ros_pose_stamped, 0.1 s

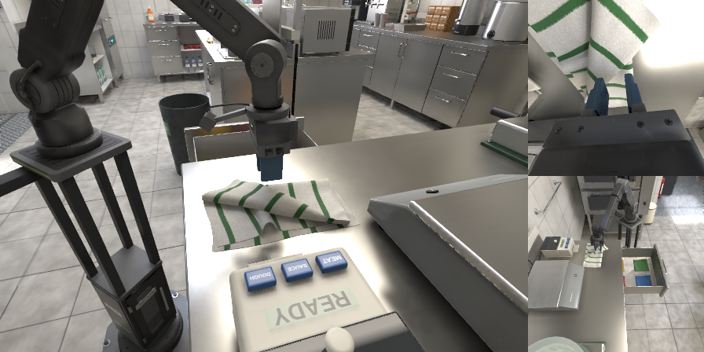R 488 92 947, 5 -2 -100, -64 76 -5, 28. Camera 688 -283 1211, -41 73 -55, 87 49 0
pose: {position: {x: 0.4880, y: 0.0920, z: 0.9467}, orientation: {x: -0.343, y: 0.939, z: -0.017, w: 0.022}}
gripper: {position: 0.0283}

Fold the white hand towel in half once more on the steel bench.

pose: {position: {x: 0.4326, y: 0.1010, z: 0.9397}, orientation: {x: -0.331, y: 0.943, z: -0.019, w: 0.008}}
gripper: {position: 0.0323}
